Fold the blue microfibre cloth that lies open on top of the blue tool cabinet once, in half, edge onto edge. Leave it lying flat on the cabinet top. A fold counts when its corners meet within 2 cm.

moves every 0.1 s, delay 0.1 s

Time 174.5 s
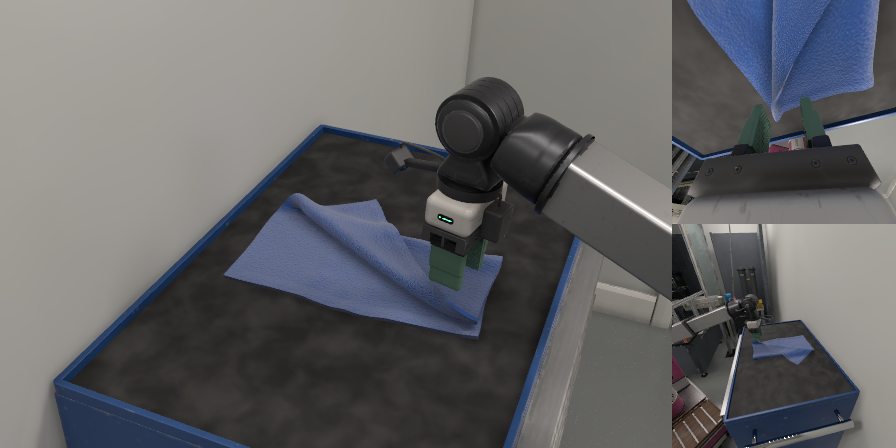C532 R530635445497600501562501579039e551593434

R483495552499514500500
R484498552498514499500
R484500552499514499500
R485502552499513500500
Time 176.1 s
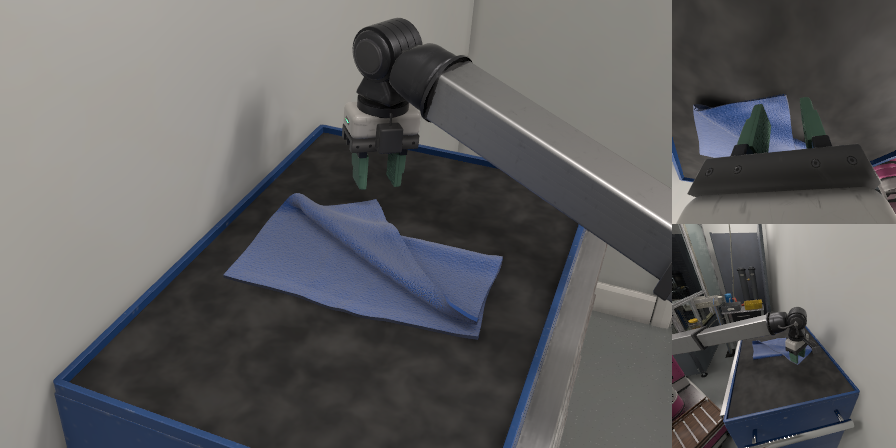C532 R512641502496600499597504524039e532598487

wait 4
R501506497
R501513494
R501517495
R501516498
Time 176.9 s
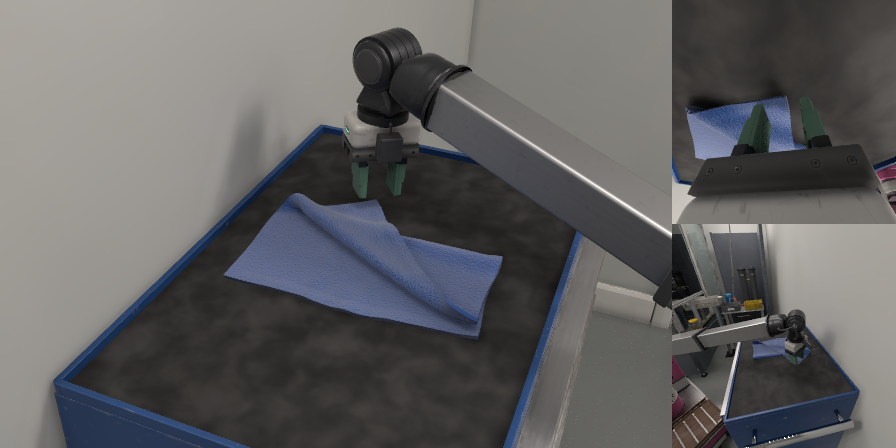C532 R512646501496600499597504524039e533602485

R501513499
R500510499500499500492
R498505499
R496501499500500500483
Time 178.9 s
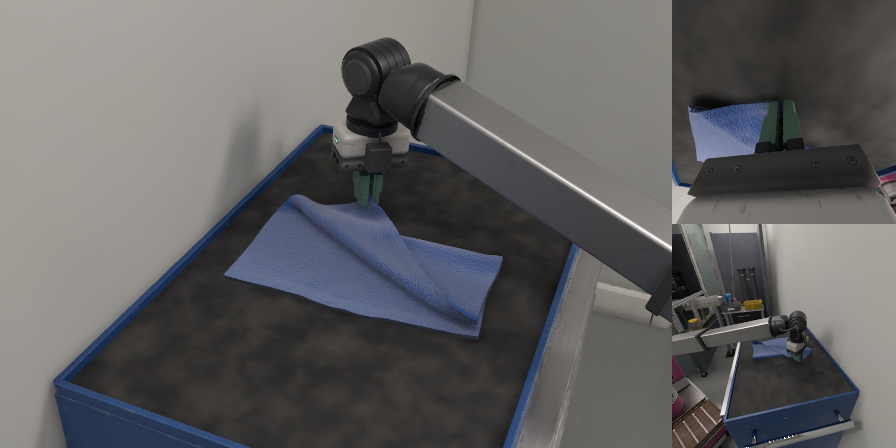C532 R508645499496600499596504526004e529602483

R488468487501490501500
R482466481501487501500
R477469477502484501500
R474475475502482501500
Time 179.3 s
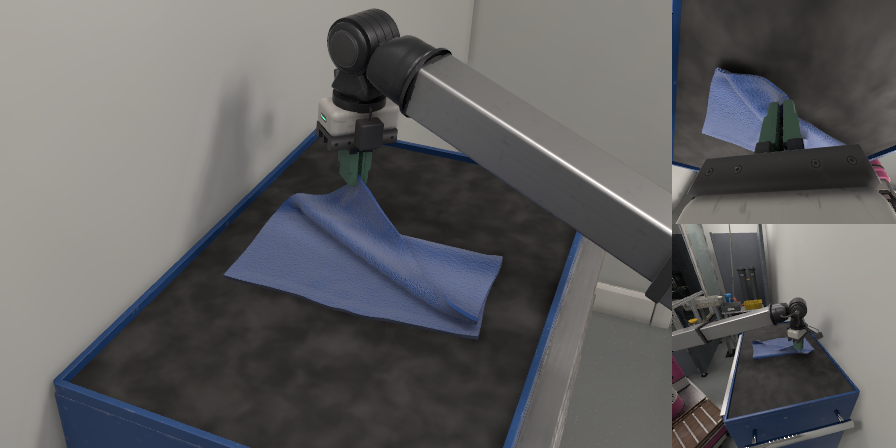C532 R501633491495600501590504543004e522590476

R474481475502482501500
R473486475502482501500
R473492475503482501500
R473497475502482501500
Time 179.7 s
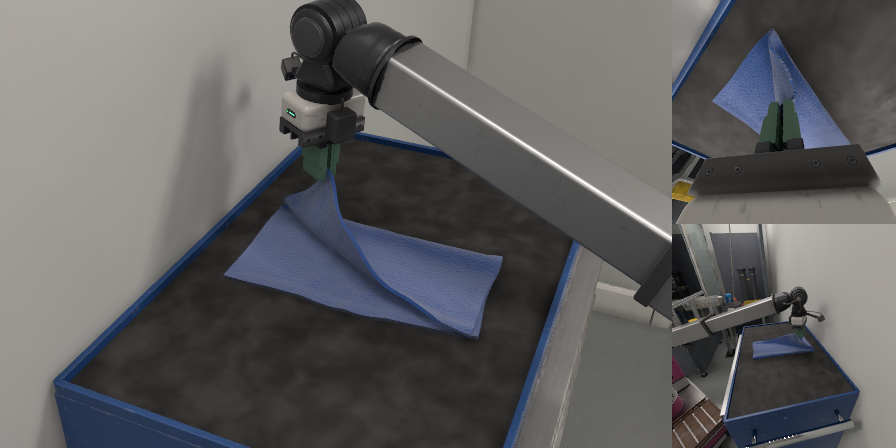C532 R489627481494600503576503565004e512585466

R472502475502482501500
R472506476502482501500
R473512476502482501500
R474518478502482501500
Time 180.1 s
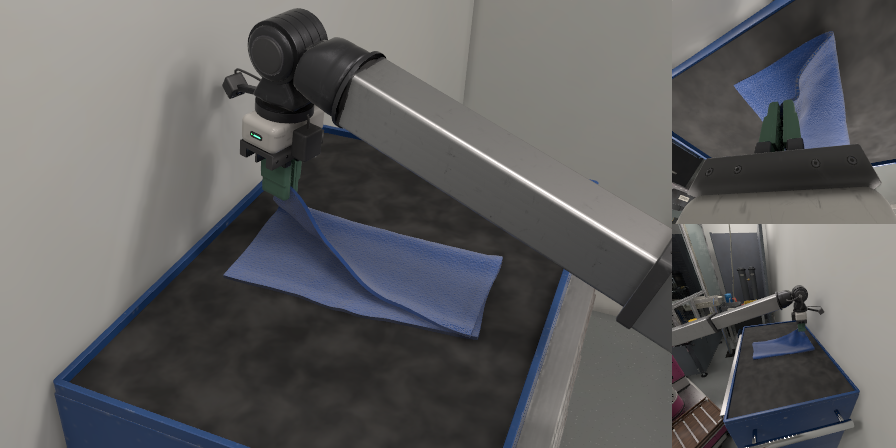C532 R477630470492600504556501583004e502588456

R476525480502484501500
R480530484502487501500
R488529491501491501500
R494523496
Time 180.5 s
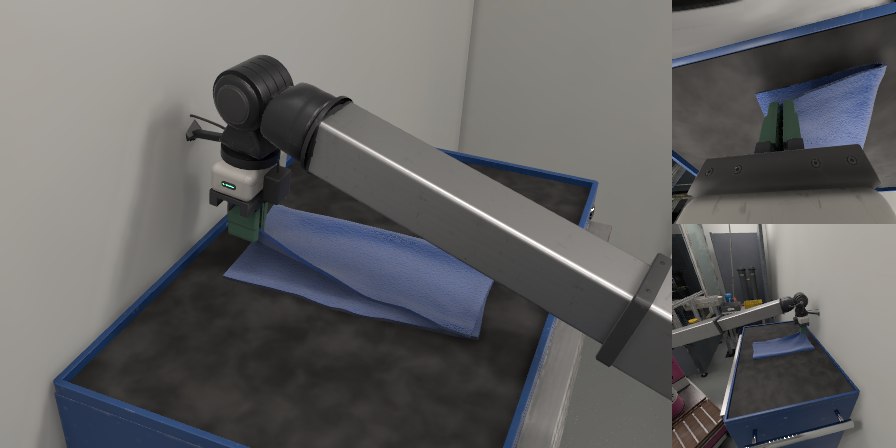C532 R468642464490599505539499592004e495599449

R499512499
R501504500500499500500
hold
R501499501
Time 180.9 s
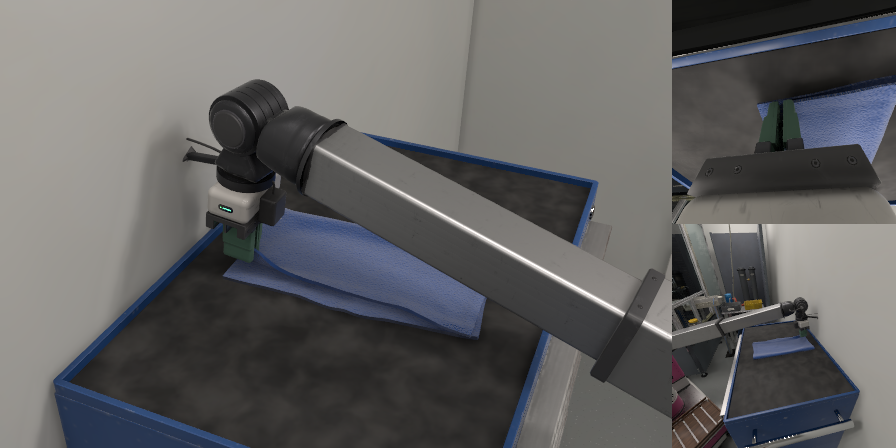C532 R468646463490599505537499593004e495602449

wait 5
R498500498500499501500
R495502495501498502522
R496501495
R499499497
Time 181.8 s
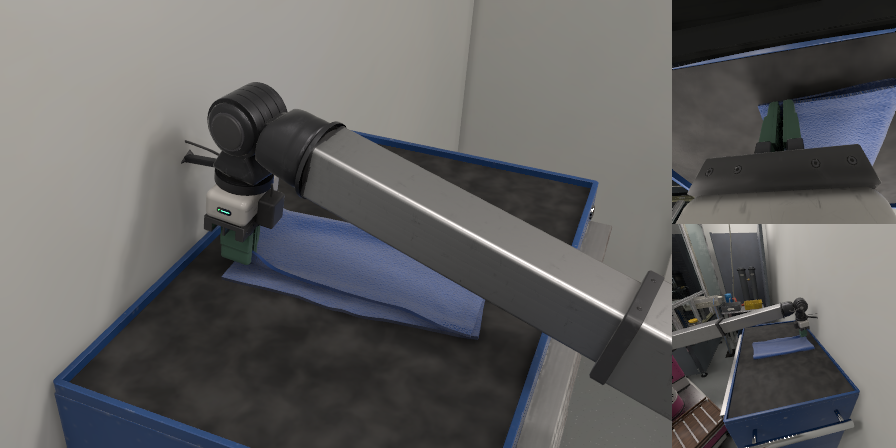C532 R466647462488599506536499593021e494603447

R500498497
R499499495
R498499491
R496498487
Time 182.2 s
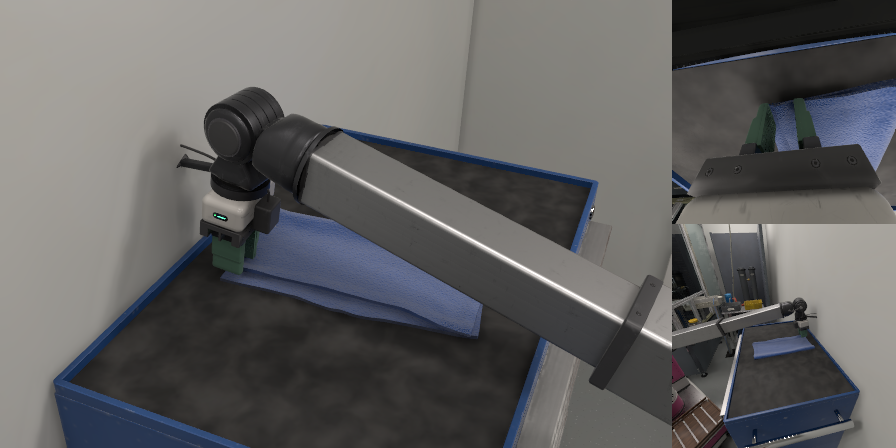C532 R466647460488599506536499593026e493603445

R494497483
R494497481
R494493482
R495488483500499500530
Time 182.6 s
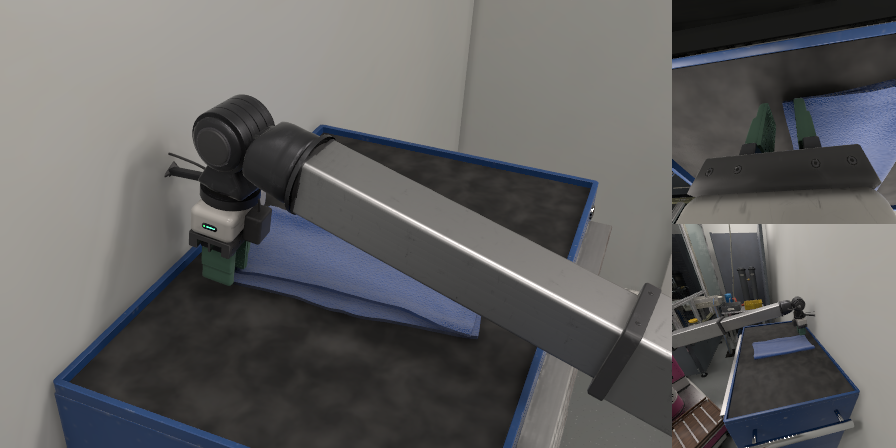C532 R463646452488599506536499593026e491602438

R498477481
R501468477500500500540
R504460476500500500539
R507457477
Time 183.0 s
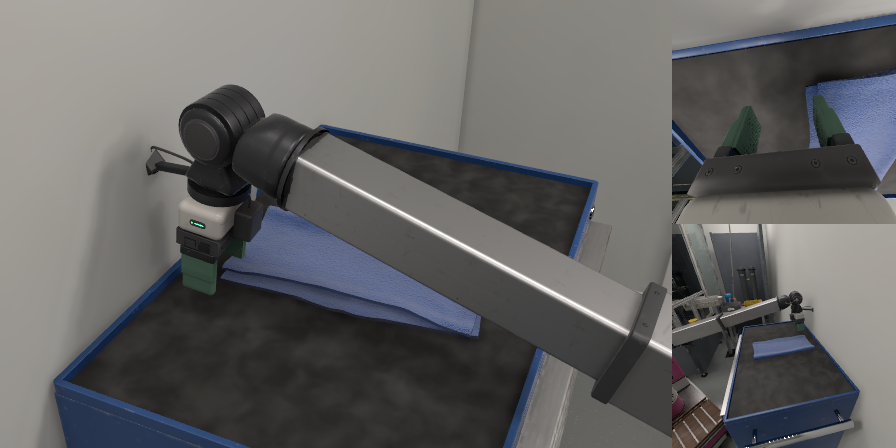C532 R462636444488599506535499594080e490592429

R508461483
R508469488
R505482494
hold
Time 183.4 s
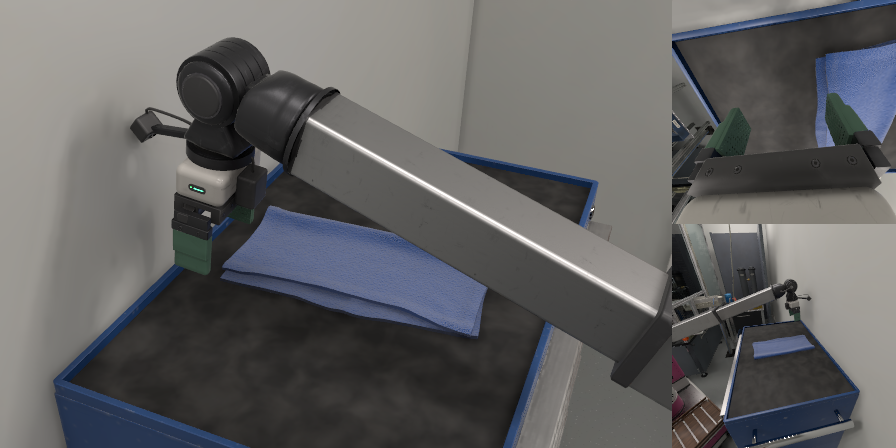C532 R465622437488599506535499594094e493580424

hold
hold
hold
hold
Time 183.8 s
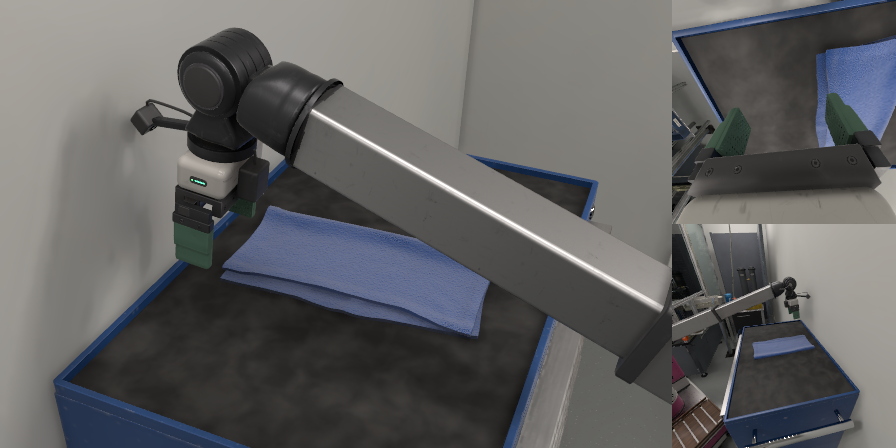C532 R465621437488599506535499594094e493580424

hold
hold
hold
hold
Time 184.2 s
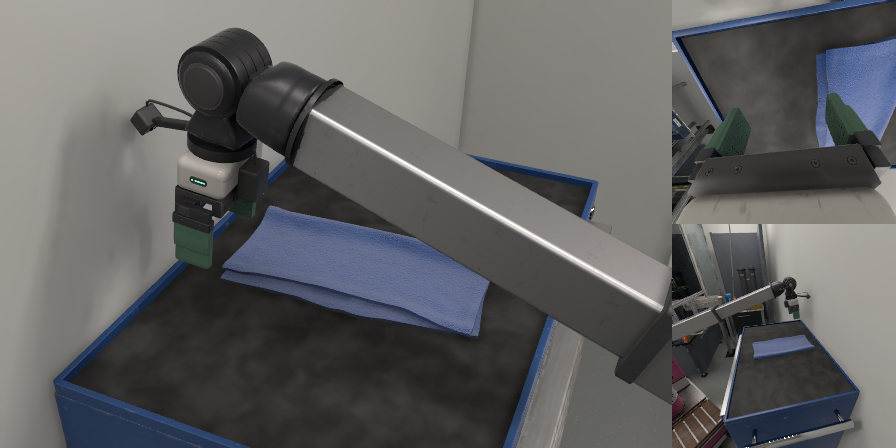C532 R465621437488599506535499594094e493580424

hold
hold
hold
hold
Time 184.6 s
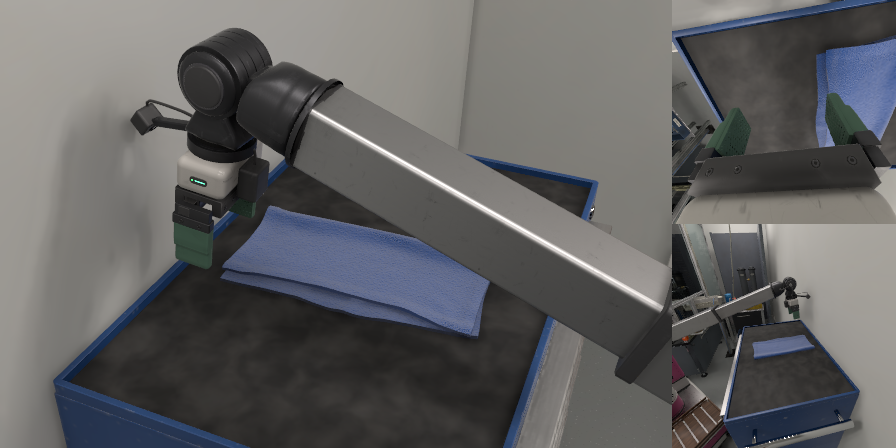C532 R465621437488599506535499594094e493580424

done
